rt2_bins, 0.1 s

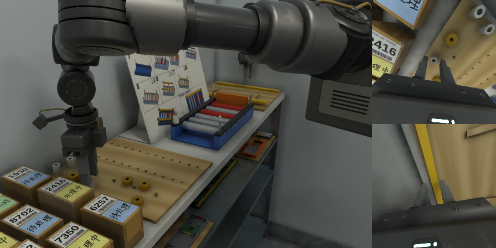R 677 -382 879, 2 -7 -100, -27 96 -7, 32. L 440 545 865, 0 0 -100, 62 -78 0, 30. Camera -162 825 1247, 66 -64 -38, -70 -72 0

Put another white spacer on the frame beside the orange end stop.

0 128 128 128 128 128 128 181 128 128 127 128 128 128 186
